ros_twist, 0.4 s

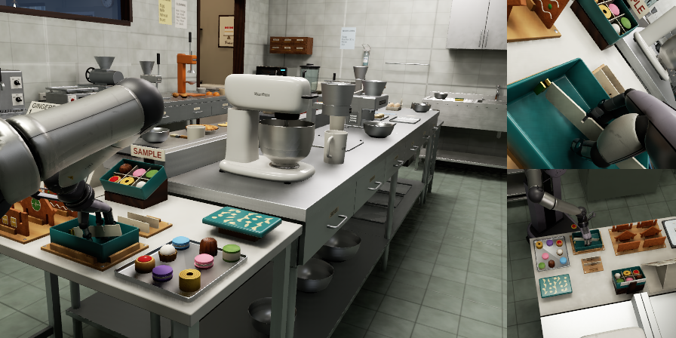R 553 -139 20, 4 2 -100, 92 -39 3, 18, tips 13 24 104, 18 55 106, 3 53 104, -10 52 102. Base. Camera -407 -485 441, 97 -2 -25, -1 -100 4

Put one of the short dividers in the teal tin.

twist: {linear: {x: -0.001, y: -0.001, z: 0.024}, angular: {x: 0.00, y: 0.00, z: 0.00}}
gripper: {position: 0.022}
thumb: {thumb_x: 0.000, thumb_y: 0.000, thumb_z: 0.000}
index: {index_x: 0.000, index_y: -0.006, index_z: -0.003}
middle: {middle_x: 0.000, middle_y: 0.000, middle_z: 0.000}
ring: {ring_x: 0.000, ring_y: 0.007, ring_z: 0.000}
cmd_vel: {linear: {x: 0.000, y: 0.000}, angular: {z: 0.000}}
